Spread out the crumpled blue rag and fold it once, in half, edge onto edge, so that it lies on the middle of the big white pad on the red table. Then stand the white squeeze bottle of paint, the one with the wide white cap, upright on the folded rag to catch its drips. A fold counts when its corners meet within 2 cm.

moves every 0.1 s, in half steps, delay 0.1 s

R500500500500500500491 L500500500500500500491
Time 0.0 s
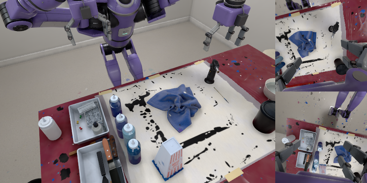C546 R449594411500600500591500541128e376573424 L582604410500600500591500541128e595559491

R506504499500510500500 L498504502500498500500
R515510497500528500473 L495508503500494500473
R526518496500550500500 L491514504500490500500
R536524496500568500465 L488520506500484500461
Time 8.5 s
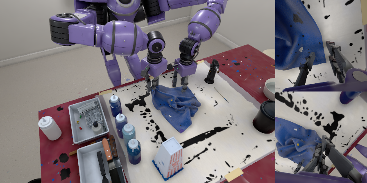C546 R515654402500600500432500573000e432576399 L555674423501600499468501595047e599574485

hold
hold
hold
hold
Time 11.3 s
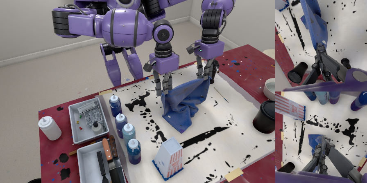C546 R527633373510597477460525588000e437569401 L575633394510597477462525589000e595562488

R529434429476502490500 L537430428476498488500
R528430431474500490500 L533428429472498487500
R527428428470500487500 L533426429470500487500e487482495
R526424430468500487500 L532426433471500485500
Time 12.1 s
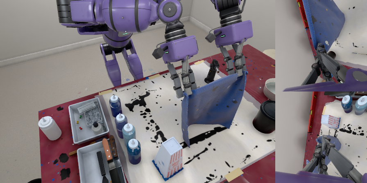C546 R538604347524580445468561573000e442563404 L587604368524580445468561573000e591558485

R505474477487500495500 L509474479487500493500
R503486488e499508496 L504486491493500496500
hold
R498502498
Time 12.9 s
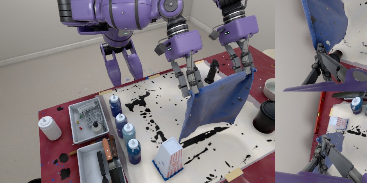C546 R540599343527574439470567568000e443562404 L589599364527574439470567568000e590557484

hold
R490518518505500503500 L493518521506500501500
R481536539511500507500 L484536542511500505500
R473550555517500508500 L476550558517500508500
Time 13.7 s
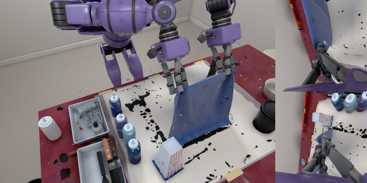C546 R532615361521586453465551578000e436564403 L580615382520586453466551579000e596560491

R467570571519502508500e481512496 L471570573519500508500
R466572568519502508500e483516494 L471572571519500508500
R466572566519500508500e485520493 L472574569519500506500
R468574567519500508500e487520493 L472574568519500506500
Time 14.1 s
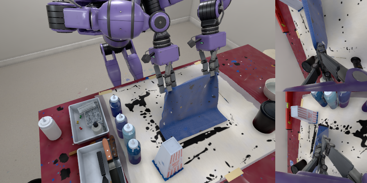C546 R526630376516592464463540584000e431567402 L574630397516592464463539584000e599563496

R469576565520500511500e492522492 L472576568521500509500
R469576565520500511500e496524491 L474578568521498509500
R469578563523500509500e496526491 L475578566521498509500
R469580563523500509500 L473580566523500509500
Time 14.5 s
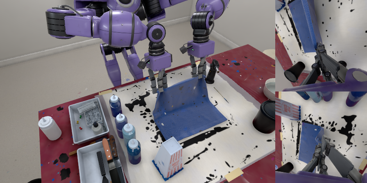C546 R520646389510597477461525589000e430572400 L568646411510597477461525589000e601566497

R470580561522500511500 L473580564524500510500
R471580563524500512500 L475580564526500512500
R472578561526500512500 L476578562526500512500
R473566553524500512500 L477566554523500509500
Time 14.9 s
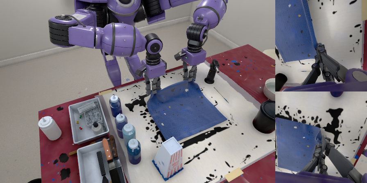C546 R514662402503600494460507591000e431580398 L563662423502600494460507591000e602572495

R478552542521500509500 L481552545521500509500
R483538531515500506500e505516497 L488538534515500507500
R487528522511500505500 L492530525511500505500e498508489
R493516515 L496516516e498504491
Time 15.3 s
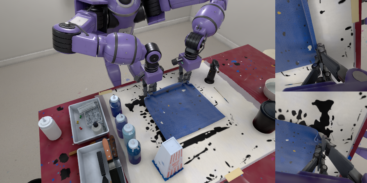C546 R511671409498600505460495592000e432584397 L560671430497600505460495592000e603575493

Le497498495
R495504503502500502500 L499504506
L499502504
hold
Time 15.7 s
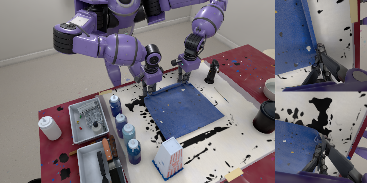C546 R511671409498600506460494592000e432584397 L559671431497600505460494592000e602575492

R495500503 L501500504
R495484503 L501484504
R498460502 L502460502
R498438502 L500438500
R496422499498500500500 L502422498
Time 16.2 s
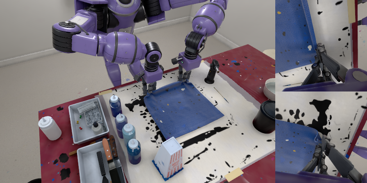C546 R511666409498600506460494592000e431580397 L560665430497600505460494592000e603572495

R499418494496500499500 L505418495497498497500
R505418489494500499500 L507418489495500497500
R507422477492500498500 L511422478493500496500e491472510
R512428466490500498500 L516428465491500496500e489472504
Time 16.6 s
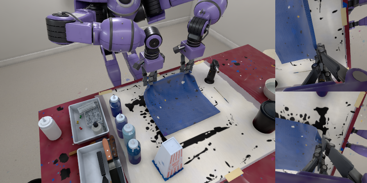C546 R512648408500600502460498592000e429572400 L561648428498600502460498592000e602567499

R514442464490500498500 L517442463491500494500
R513456468490500498500 L515456469493500494500
R510470474492500498500 L514470476495500497500
R507480479494500499500 L510480482495498497500
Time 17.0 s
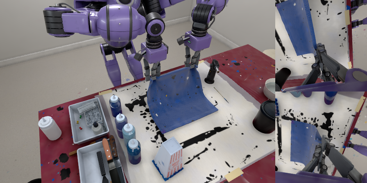C546 R515636400502600495460505592000e429568401 L564636421502600496460505592000e600564498

R503490488 L506490491
L502498498498500500500
L500502500
hold
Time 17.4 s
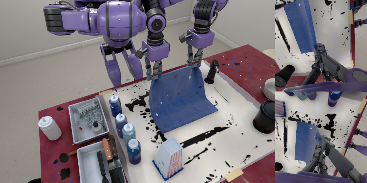C546 R516633398503600494460507591000e430568402 L565633419502600493460507591000e600563499

R498502500500500500500
hold
L502502502
R498504500
hold
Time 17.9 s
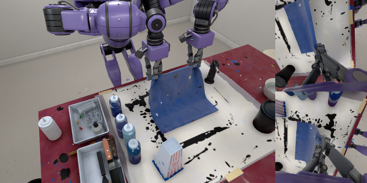C546 R516633398503600494460507591000e429568402 L565633419502600493460507591000e600563499

hold
hold
R506520485498500500500 L507520489498500498500
R513538468494500499500 L514538474497498497500
R519556455492500498500 L520554459495498497500
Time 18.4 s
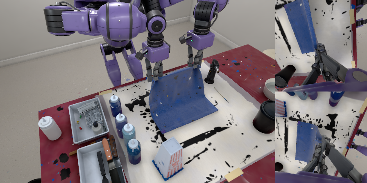C546 R517637395504600492460509591000e431570401 L566637416504600492460509591000e600565497

R522564448493500496500e519526490 L523564452493498496500e497518470
R523570446491500496500 L524570450491500496500e495518468
R523570446489500495500 L524570450489500495500
R524572448489500495500 L523572452489500495500
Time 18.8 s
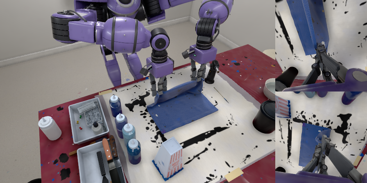C546 R522649385506599486460515590000e434574399 L570649406506599486460515590000e599568491

R523572446489500495500 L523572454489500495500
R524572448489500495500 L523572454489500495500
R522568450491500496500 L523568454491500496500
R518554459493500496500 L519554463493500496500
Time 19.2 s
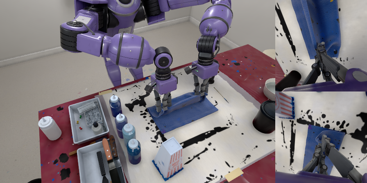C546 R528665373510597479460523589000e441585397 L576665395509597479460523589000e598577482

R511538468 L514538473e491512477
R509526479496500499500 L508524481e491504484
R505518487 L505516489e496510489
R502510492 L505510497
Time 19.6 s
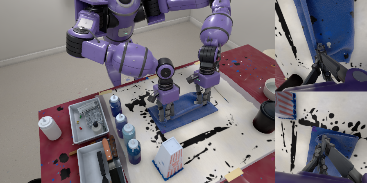C546 R530671368510597477461526588000e443589396 L578671390510597477461525588000e597579478

R501506496 L502506500
L500502500498500500500
hold
hold
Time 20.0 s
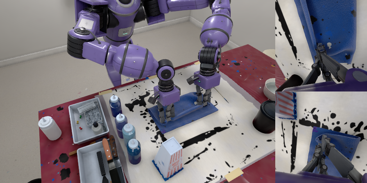C546 R530671367511597476461526588000e444589396 L578671389510597476461526588000e597579478

R500498502 L497488503
R500494502 L493472505
R500492502 L491456504
R500492502 L490452506
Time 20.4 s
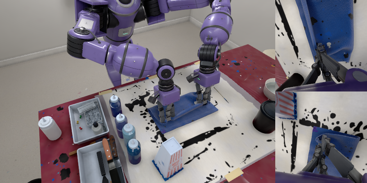C546 R530670367511597476461526588000e443589396 L577666390510597476461526588000e597577480

R502490502 L492450508
R502490502 L493454513e499474514
R501492504 L497460512
L498472508
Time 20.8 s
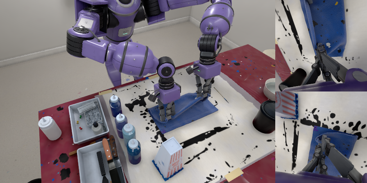C546 R531668368511597476461526588000e443587396 L575656392510596476461526588000e597572483

R500500500 L499488504
hold
hold
hold
hold
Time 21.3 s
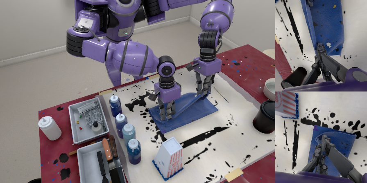C546 R531668368511597476461526588000e443587396 L575654393510597476461526588000e597572484

Le502508498
Le512528503
L502500500e518544504
Le518548504
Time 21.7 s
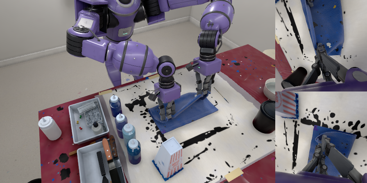C546 R531668368511597476461526588000e443587396 L575654393510597476461526588000e599577484

Le516552502
Le514552501
Le512552501
Le511552498
